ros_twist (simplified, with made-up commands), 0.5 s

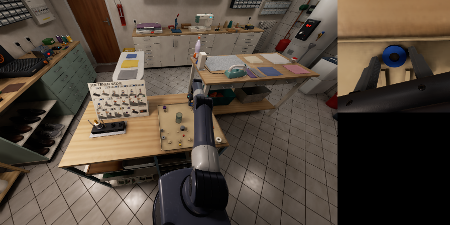R 732 -183 21, 2 1 -100, 25 -97 -1, 50. Base. Head -8 49. Camera 20 141 754, 65 -10 -75, -15 -99 0

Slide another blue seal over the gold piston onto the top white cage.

twist: {linear: {x: 0.000, y: 0.000, z: -0.005}, angular: {x: 0.00, y: -0.02, z: 0.00}}
gripper: {position: 0.030}
cmd_vel: {linear: {x: 0.000, y: 0.000}, angular: {z: 0.000}}
head: {pan: 0.00, tilt: 0.00}
